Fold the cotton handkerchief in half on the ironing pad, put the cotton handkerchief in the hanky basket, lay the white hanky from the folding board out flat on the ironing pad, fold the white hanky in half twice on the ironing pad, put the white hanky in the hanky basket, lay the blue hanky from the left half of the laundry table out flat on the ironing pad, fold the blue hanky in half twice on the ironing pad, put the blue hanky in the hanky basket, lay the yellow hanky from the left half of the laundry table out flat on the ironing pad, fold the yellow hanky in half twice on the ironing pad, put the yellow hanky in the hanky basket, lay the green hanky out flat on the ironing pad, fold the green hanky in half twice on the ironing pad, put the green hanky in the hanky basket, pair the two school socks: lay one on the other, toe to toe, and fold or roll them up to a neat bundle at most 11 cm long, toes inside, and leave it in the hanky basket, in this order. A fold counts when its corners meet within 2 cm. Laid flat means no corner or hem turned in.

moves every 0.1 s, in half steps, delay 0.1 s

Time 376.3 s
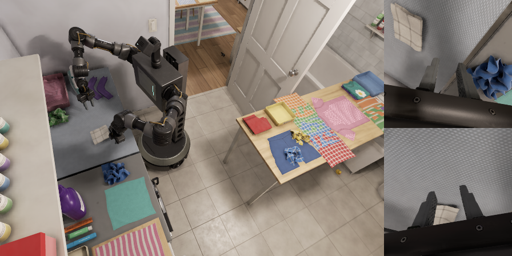C556 R347823502503598479558515580040e336727572 L408807427468594512559530425030e488734396

hold
R511502493497500503500 L489506507498500499500
R523504485495500506500 L478514513500502497494
R536506478492502509500 L466522521501504496500
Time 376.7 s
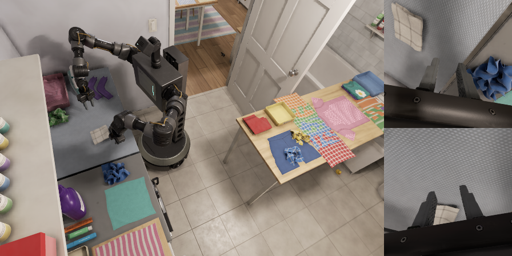C556 R348823501502598478558517580040e336727570 L407808428468594512559529424030e485734397

R543506474490502512500 L460528526502504494500e444502513
R549506470487502515500 L457530529502504494500
R547506472487502515500 L457528529501506496495
R547506472487502512500 L457528529503506497500
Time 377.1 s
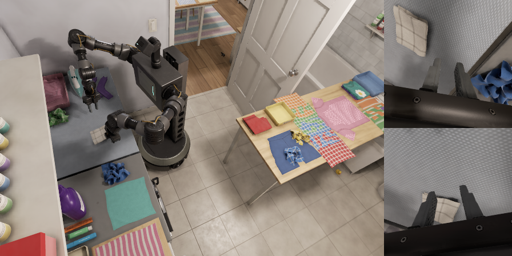C556 R356825497494596472557526578040e338726564 L400813432472595514558528423024e476734399

R547506469487502512500 L457530529504504495494
R547508469488502514500 L456530528502504494500
R547510469488502514500e537494422 L454530530501506496497
R545510468488502514500e543496418 L457528529501506496500
